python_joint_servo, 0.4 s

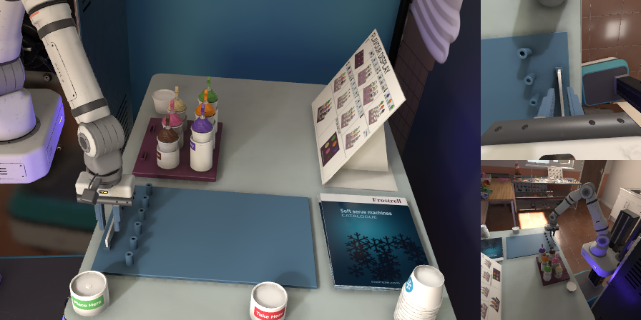R joints 51 29 116 0 35 -134, 353 -365 46, 0 1 -100, -99 13 0, 22. Torso joints 501. Camera 495 -1275 853, 11 81 -57, 99 -10 6
arm.servo_j([0.896, 0.510, 2.028, 0.005, 0.609, -2.340])
arm.gripper.move(0.022)
torso.move(0.501)

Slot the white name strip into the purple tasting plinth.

arm.servo_j([0.896, 0.534, 2.030, 0.005, 0.583, -2.341])
